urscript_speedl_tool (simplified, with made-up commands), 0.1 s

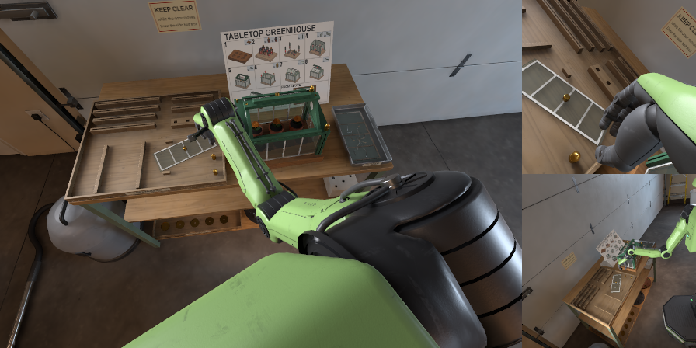R -173 629 486, 0 100 0, -56 0 83, 20, tips 14 29 124, 24 64 125, 6 64 125, -10 40 66. Base. Camera 756, 0 87 49, 100 0 0

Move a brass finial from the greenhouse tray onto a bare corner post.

speedl(in_tool([0.007, 0.008, 0.182, 0.03, 0.00, -0.03]), a=5)
rq_move(202)
set_thumb([0.000, 0.000, 0.000])
set_index([0.000, 0.000, 0.000])
set_middle([0.000, 0.000, 0.000])
set_ring([0.000, 0.000, 0.000])
set_base([0.000, 0.000, 0.00])
